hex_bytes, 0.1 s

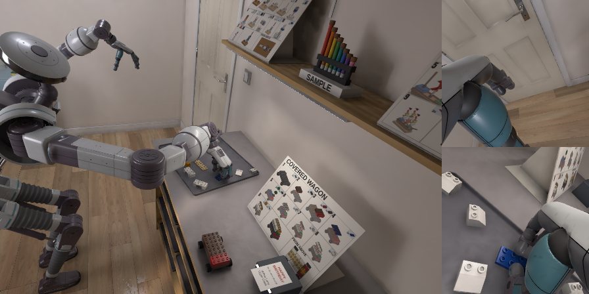R 98 854 1072, 0 100 0, 70 0 -72, 6, tips 24 39 133, 26 76 135, 9 55 82. L -548 537 1705, 0 100 0, -78 0 -62, 119, tips 21 14 152, 30 -130 154, 6 -130 154. Camera 866, 6 53 84, 99 -11 0

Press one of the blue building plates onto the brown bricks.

8008017E9800800800FFF80080080080080080080080080E800800800800800800000800800800800800800800800800
